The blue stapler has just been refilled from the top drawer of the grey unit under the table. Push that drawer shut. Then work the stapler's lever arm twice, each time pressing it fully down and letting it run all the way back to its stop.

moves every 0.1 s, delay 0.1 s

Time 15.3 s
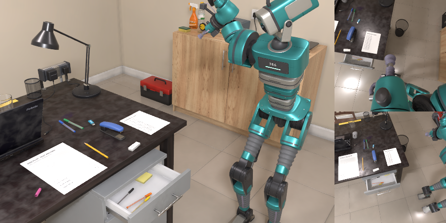C528 R538608644439570537532479592040e560569696

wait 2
R497502502499501499500
R492505504498501498500
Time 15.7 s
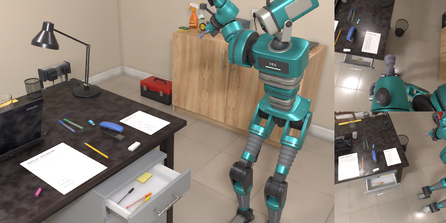C528 R538608644439570537532479592040e559570697

R488508506497502497500
R484512508497503497500
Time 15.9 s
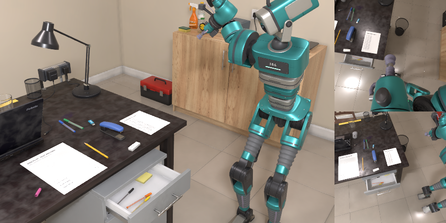C528 R536610645441572536533481592040e557573699

R481517509496503496500
R478522510495503494500
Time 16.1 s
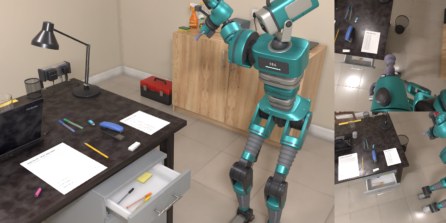C528 R532613647444575536535482592040e553578701

R476529509496503492500
R476536507496502492500
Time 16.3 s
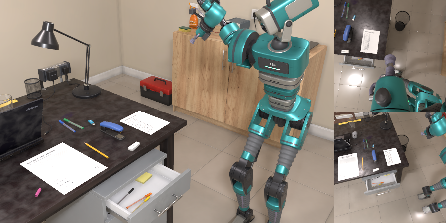C528 R527619649449579534536484592040e549585704

R477542503497500491500e475541507
R479548498498498490500e471547502
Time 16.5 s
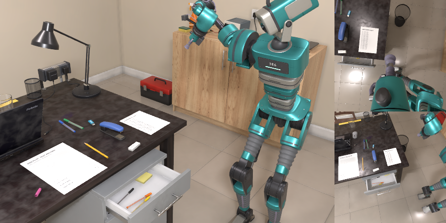C528 R521627650455583532536484592040e543594706

R482554492499496490500e471548496
R487557486501494491500e471548489
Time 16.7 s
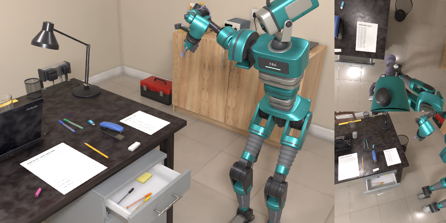C528 R517639650461587530533482593040e537605705

R493559479502491492500e471550481
R498559472503488493500e472547475
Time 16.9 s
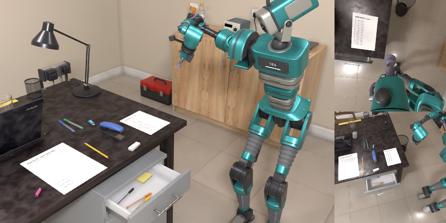C528 R514652646466589529526479594040e530616701

R504556467504485494500e475543468
R510553464505483496500e478540462
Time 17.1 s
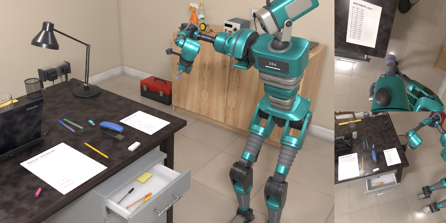C528 R514665639468590529515475596040e525626694

R513548463506481498500e481534458
R515542462506479501500e484527456
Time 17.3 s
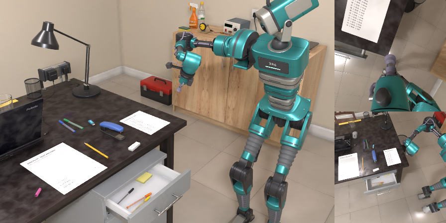C528 R517676631466590528501471596040e520634685

R517537464506478503500e487521455
R517531466506478504500e491516453
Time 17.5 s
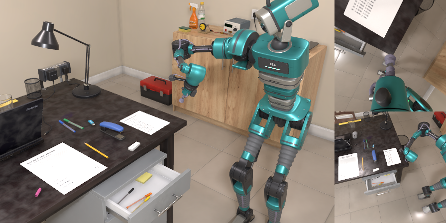C528 R520685622461588527486466593040e517639674

R516525469506479506500e493512456
R515521472505480507500e496508459
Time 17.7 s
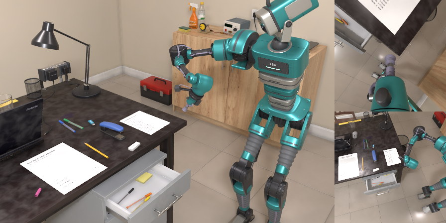C528 R524692615453585524472460588040e515642664

R513517476504482507500e498505464
R510512480503484507500e500502469
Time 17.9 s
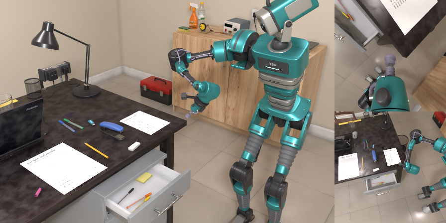C528 R527696609445581519462455581040e515643656

R508509484503486506500e501500474
R506507487502489505500e501499479
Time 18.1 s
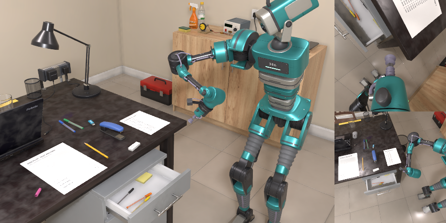C528 R529699605439578515455451575040e515643650

R504505491501492504500e501500485
R502502495501495503500e501500491
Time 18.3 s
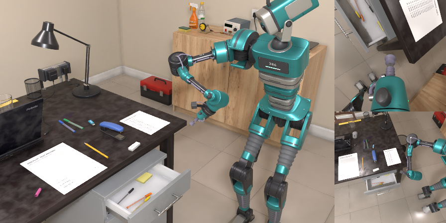C528 R530700602435575511452448570040e515643646

R501500498
hold
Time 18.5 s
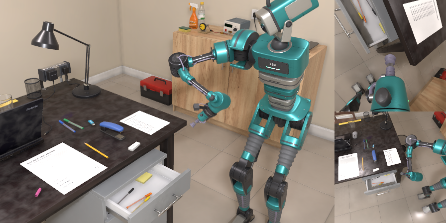C528 R530701601433574509451446569040e515643645

hold
R504514494e502502486
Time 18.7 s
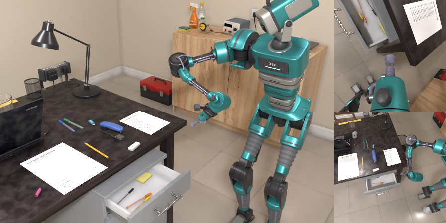C528 R530701601433574510451446569040e515643645

R507529486e506504471
R507536481e510505463
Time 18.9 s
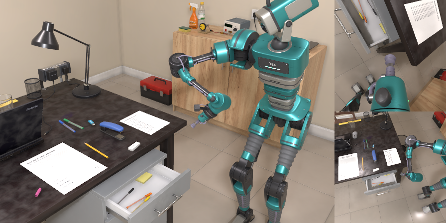C528 R532705599433574510451446568040e517644638

R505540479e513510465
R503543478e515519473
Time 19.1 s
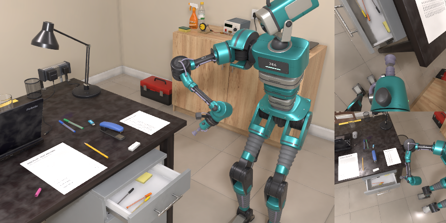C528 R533714594433574510451446569040e520646630

R501544479500500499500e517524479
R499544480500501498500
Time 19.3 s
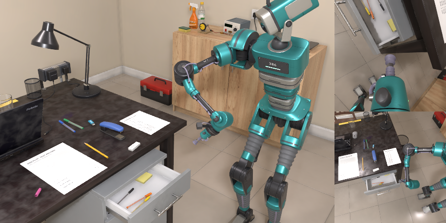C528 R533724590433574510451446568040e524651625

R498544480500501498500
R496545482501501498500
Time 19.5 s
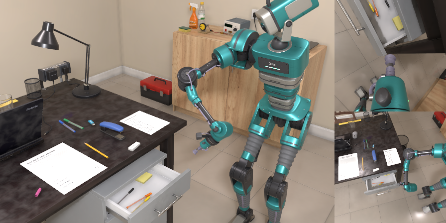C528 R533733585434574511451446569040e528657621

R495546484501501497500
R495545488
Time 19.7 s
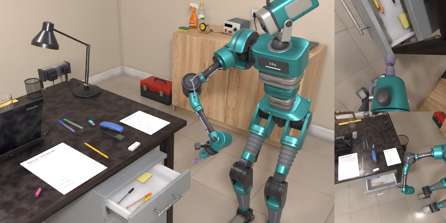C528 R532744581435575513451446569040e534663618

R496542491
R497534494
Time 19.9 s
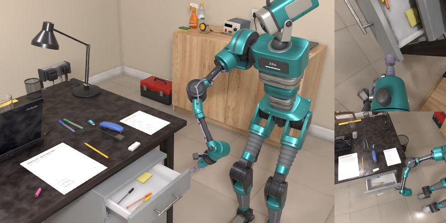C528 R531754579436576514451446569040e540669616

R498525497
R499514499
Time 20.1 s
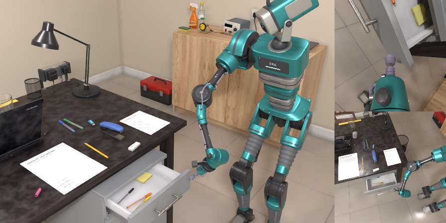C528 R530761577436576513451447569040e545673614

hold
hold
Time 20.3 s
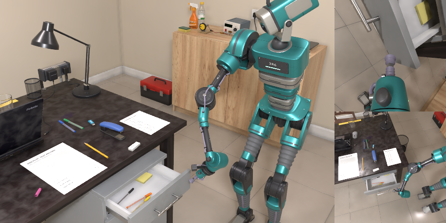C528 R530763577436576513451447569040e546673614

hold
R494500505
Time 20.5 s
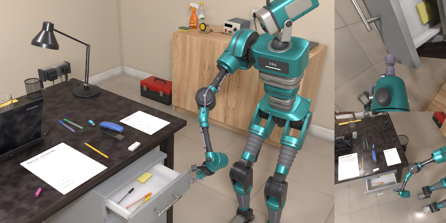C528 R530763577436576513450447569040e546673614

R488500510
R485501512
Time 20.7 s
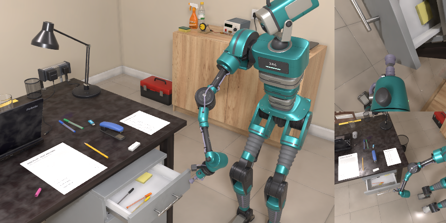C528 R528763579436576513451447569040e544673616

R485501512
R483500513
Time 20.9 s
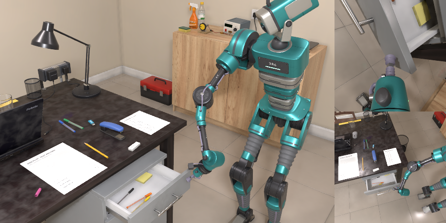C528 R525763581436576513450447569040e542672618

R479499516
R474500520
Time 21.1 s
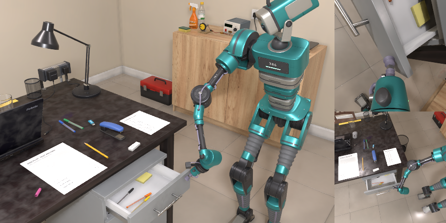C528 R522763584437576512450447569040e539672621

R472501522
R472500523
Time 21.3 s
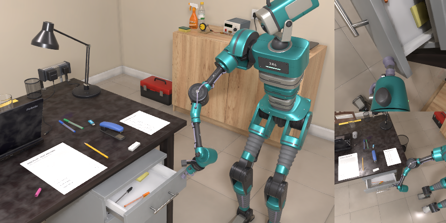C528 R516763588436576513450447569040e536671624

R472500523
R472501523
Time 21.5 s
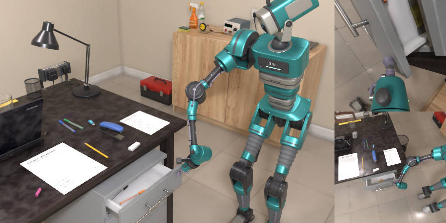C528 R511763593437576513450447569040e533669628

R472500522
R474500521
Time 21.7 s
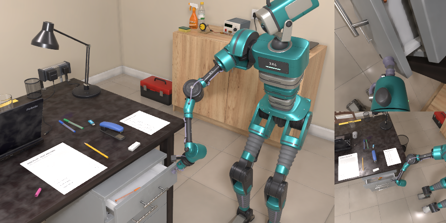C528 R505763597437576513450447569040e531669631

R477500518
R483501514
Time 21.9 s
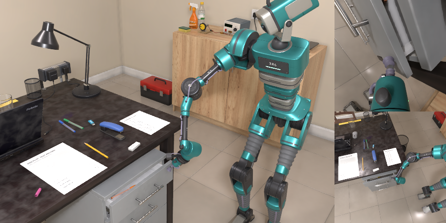C528 R500763601436576513450447569040e530668634

R487501511
R489500509
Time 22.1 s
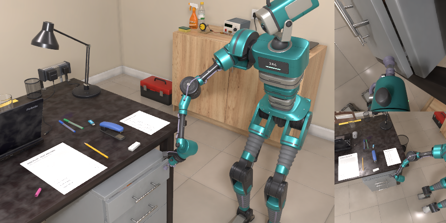C528 R497763604436576513450447569040e529668635

R492500507
R495500505
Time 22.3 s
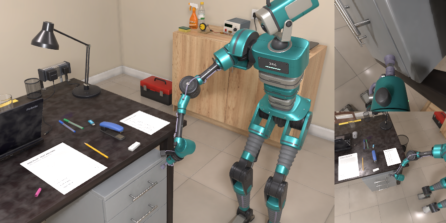C528 R495763605437576512450447569040e528667636

R497500503e499498497
Re499498497
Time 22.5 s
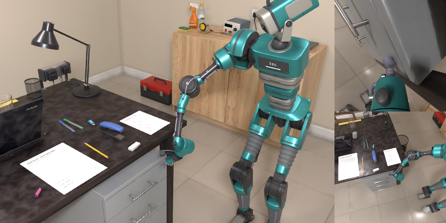C528 R495763606437576512450447569040e528667635

hold
R498499501
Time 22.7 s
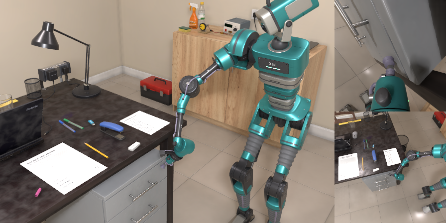C528 R495763606437576512450447569040e528667635

R506492494
R516483485500501500500
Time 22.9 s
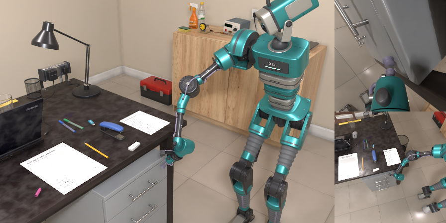C528 R495762606436576513450447569040e528666635

R522473478
R522465476499500500500
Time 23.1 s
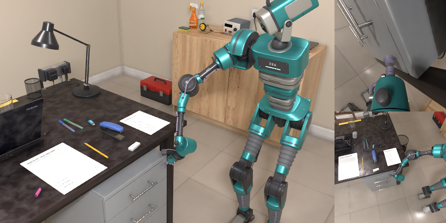C528 R499758601437576513451447569040e526663634

R518459476497501500500
R513455478496502499500
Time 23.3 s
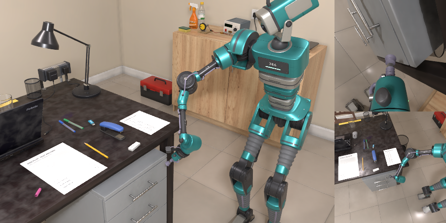C528 R504749596437576512451448570040e523658634

R507453480495501499500
R501451483493501499500
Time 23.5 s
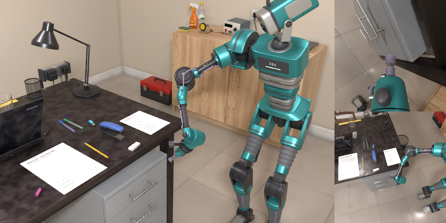C528 R507739591437577510451451573040e520652636

R495451486493502499500e488472510
R490451488493502499500e489471512
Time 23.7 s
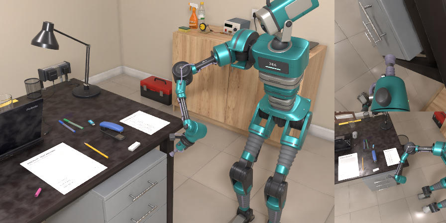C528 R506728588438578506452456576040e517646638

R484452491492502499500e490473517
R478454494491502498500
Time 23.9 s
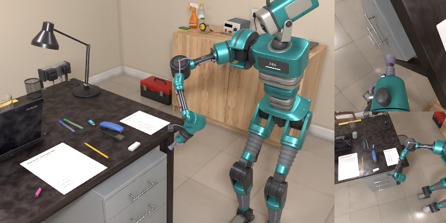C528 R504717585439579502452461579040e515640642

R472457497492502498500
R467460499492502499500
